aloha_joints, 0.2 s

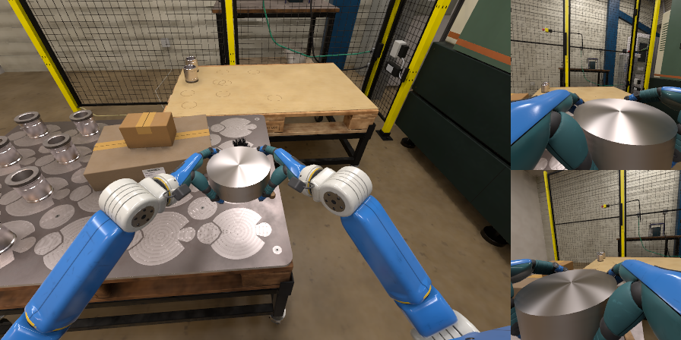R joints 16 26 -15 127 35 -58 54, 552 -42 787, 21 75 -63, 96 -5 27, 96, tips -7 -4 121, 12 119 115, -4 110 123. L joints 19 31 -20 126 33 -55 61, 553 33 785, 21 -75 -63, -96 -4 -27, 96, tips -5 4 121, 12 -119 114, -5 -111 123. Torso joints 385. Base. Head -5 42. Camera 147 -7 1181, 73 -6 -68, -9 -100 0
[0.327, 0.546, -0.356, 2.201, 0.575, -0.954, 1.061, 1.00, -0.005, 0.004, 0.121, 0.012, -0.119, 0.114, -0.005, -0.111, 0.123, 0.279, 0.449, -0.267, 2.210, 0.605, -1.017, 0.939, 1.00, -0.007, -0.004, 0.121, 0.012, 0.119, 0.115, -0.004, 0.110, 0.123, 0.385, 0.000, 0.000, 0.000, -0.087, 0.732]

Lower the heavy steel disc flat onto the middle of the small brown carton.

[0.399, 0.549, -0.357, 2.213, 0.619, -0.973, 1.057, 0.93, 0.014, -0.033, 0.125, 0.019, -0.098, 0.121, 0.005, -0.091, 0.125, 0.352, 0.447, -0.273, 2.219, 0.635, -1.041, 0.944, 0.93, 0.014, 0.034, 0.126, 0.020, 0.094, 0.124, 0.004, 0.092, 0.126, 0.387, 0.000, 0.000, 0.000, -0.087, 0.732]
